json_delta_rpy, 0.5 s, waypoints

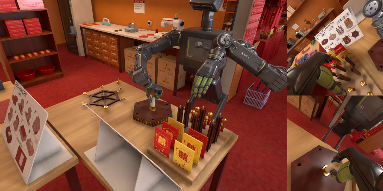R 472 -52 73, -3 -2 -100, -100 8 3, 19, tips 15 30 124, 23 64 125, 7 63 125, -10 43 56, -22 42 50. L 459 220 239, 0 0 -100, -100 0 0, 96, tips 15 12 123, 21 -106 124, 4 -106 125, -13 -107 122, -28 -104 102. Base. Camera 1169 531 626, -63 -59 -50, -68 73 0

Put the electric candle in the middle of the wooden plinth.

{"right": {"position": {"x": 1.3, "y": -1.1, "z": -0.1}, "rotation": {"roll": 0.3, "pitch": -0.2, "yaw": -50.7}, "grip": 0.04, "thumb": {"thumb_x": 3.9, "thumb_y": 35.0, "thumb_z": -16.0}, "index": {"index_x": -2.9, "index_y": -22.3, "index_z": -8.6}, "middle": {"middle_x": -1.1, "middle_y": -17.8, "middle_z": -8.7}, "ring": {"ring_x": -0.1, "ring_y": 0.2, "ring_z": -0.1}, "little": {"little_x": 0.4, "little_y": 0.0, "little_z": -0.1}}, "left": {"position": {"x": 0.2, "y": 0.3, "z": -0.2}, "rotation": {"roll": 0.1, "pitch": 0.0, "yaw": 0.0}}, "base": {"forward": 0.2, "left": -0.1, "turn_left": 0.0}}
